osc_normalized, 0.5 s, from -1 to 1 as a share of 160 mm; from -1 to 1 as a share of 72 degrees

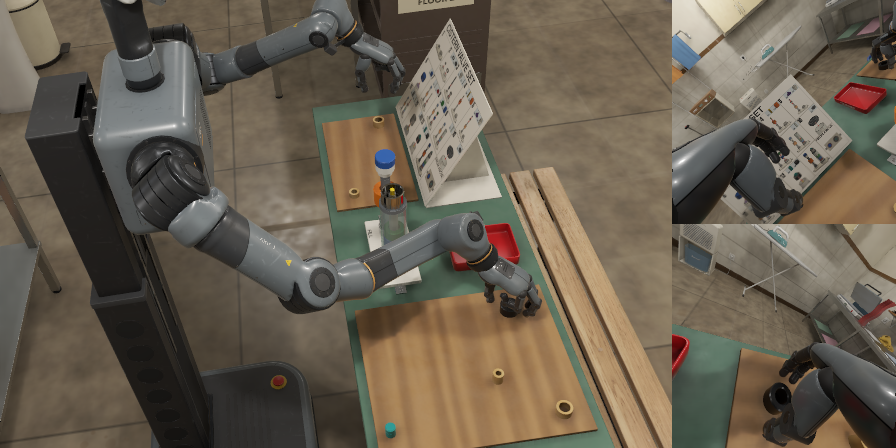R 691 -189 29, 0 0 -100, 86 -52 0, 62, tips 17 8 124, 27 86 125, 6 86 125, -13 40 66. L 515 334 252, 0 0 -100, -98 19 0, 50, tips 17 -13 124, 27 -80 125, 6 -80 125, -13 -41 66. Base. Camera 283 -1166 1310, 4 71 -70, 99 -14 -8

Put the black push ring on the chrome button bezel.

[-0.001, -0.001, -0.011, 0.000, 0.000, 0.000, 0.01, 0.001, 0.026, 0.000, -0.001, -0.034, 0.000, 0.000, -0.037, 0.004, 0.000, 0.000, 0.000, 0.000, 0.000, 0.000, 0.000, 0.000, 0.000, -0.05, 0.000, 0.000, 0.000, 0.000, 0.000, 0.000, 0.000, 0.000, 0.000, 0.000, 0.000, 0.000, 0.000, 0.000, 0.000]
